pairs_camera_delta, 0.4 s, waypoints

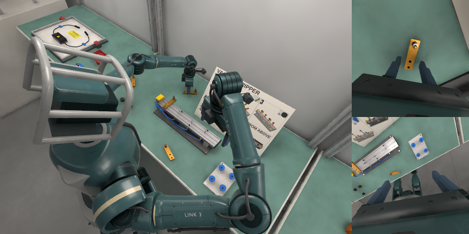R 130 43 671, -1 60 80, 49 70 -53, 110. L 80 -175 1251, 0 60 80, -6 80 -60, 48. Base. Camera 923, 0 -60 -80

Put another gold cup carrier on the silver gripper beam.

R: position x=+0 y=+0 z=+0 | L: position x=-1 y=+10 z=+14 rotation rx=+0.0 ry=+0.1 rz=+0.0
